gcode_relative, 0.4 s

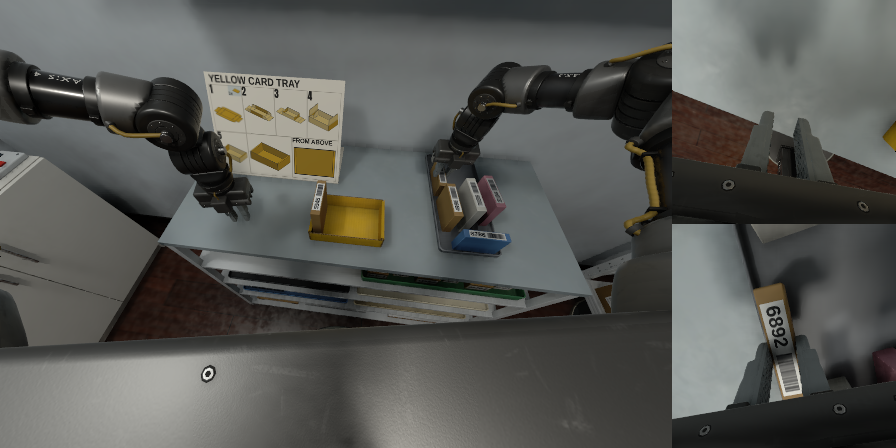R 626 -373 57, 14 -2 -99, -17 -99 0, 24. L 462 231 97, 0 0 -100, 3 -100 0, 22. Base. Head -3 58. Camera 119 -4 588, 53 -3 -85, -5 -100 0

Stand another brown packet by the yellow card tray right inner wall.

T1 G91 G1 X0.7 Y2.3 Z14.5 A0.0 B0.0 C0.0 S18.7
